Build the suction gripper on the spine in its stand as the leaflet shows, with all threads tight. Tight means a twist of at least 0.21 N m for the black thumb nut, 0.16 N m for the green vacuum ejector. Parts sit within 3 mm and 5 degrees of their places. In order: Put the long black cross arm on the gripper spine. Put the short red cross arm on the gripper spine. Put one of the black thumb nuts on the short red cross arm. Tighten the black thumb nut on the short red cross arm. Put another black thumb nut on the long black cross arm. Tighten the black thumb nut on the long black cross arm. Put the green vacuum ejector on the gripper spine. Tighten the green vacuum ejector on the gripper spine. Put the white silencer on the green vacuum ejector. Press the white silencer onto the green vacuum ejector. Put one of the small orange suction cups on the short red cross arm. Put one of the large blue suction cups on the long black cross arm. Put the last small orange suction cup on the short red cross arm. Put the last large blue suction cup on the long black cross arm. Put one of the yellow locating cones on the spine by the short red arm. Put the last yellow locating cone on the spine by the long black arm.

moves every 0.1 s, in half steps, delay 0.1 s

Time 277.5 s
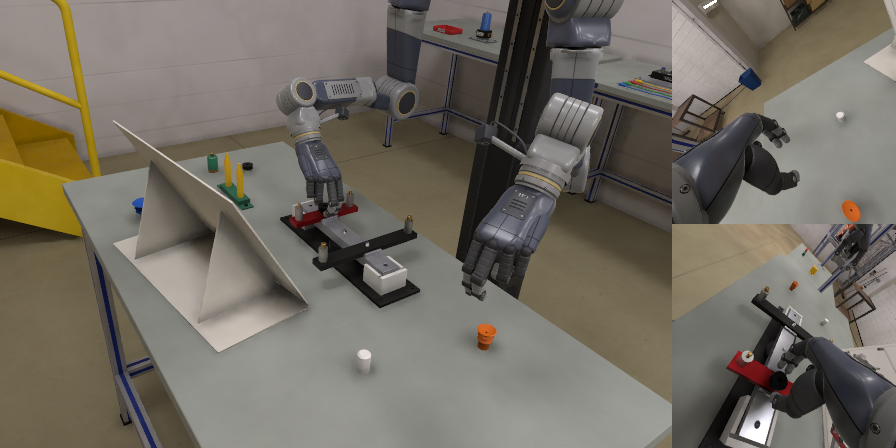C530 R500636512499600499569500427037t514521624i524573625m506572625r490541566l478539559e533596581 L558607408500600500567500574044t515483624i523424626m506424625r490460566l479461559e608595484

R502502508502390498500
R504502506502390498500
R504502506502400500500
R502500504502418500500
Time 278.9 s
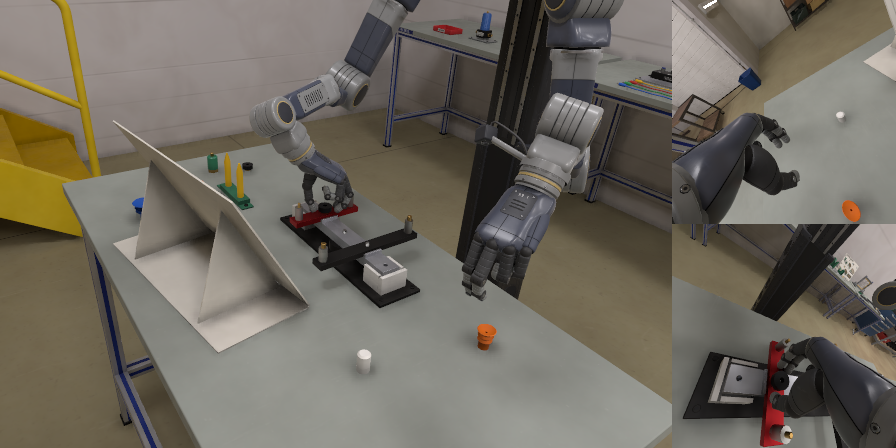C530 R500637513500600500597500523037t514521624i524573625m506572625r490541566l478539559e509587570 L558607408500600500567500574044t515483624i523424626m506424625r490460566l479461559e608596484

hold
R500498502500502500500t501504500i500496500m500495500
R500498502500504500500
R500498502500506500500t500504500i500496500m500495500
R500500502500506500500t500503500i500496500m500495500
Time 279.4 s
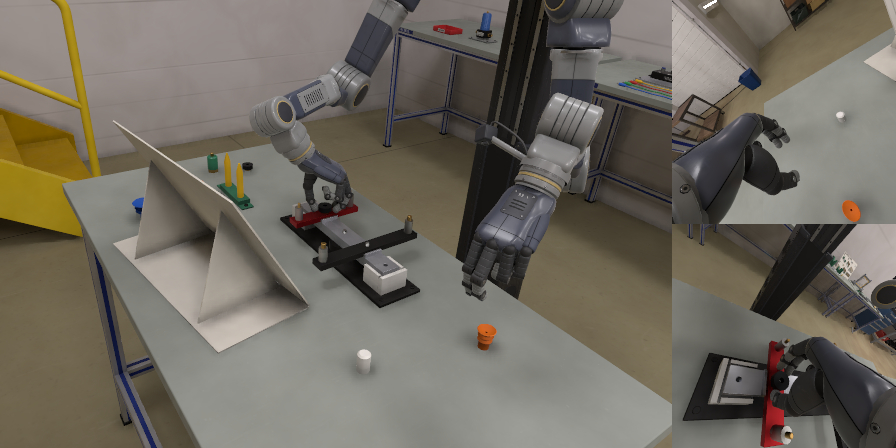C530 R500637513500600500598500520028t515525624i524569625m506567625r490541566l478539559e509587570 L558607408500600500567500574044t515483624i523424626m506424625r490460566l479461559e608596484

R500498502500506500500t500503500i500496500m500495500
R500498502500510500500t500503500i500496500m500499499
R500498502498530500500t500499500i500495500m500500499
R500500502498554500500t500504500i499498500m500496499
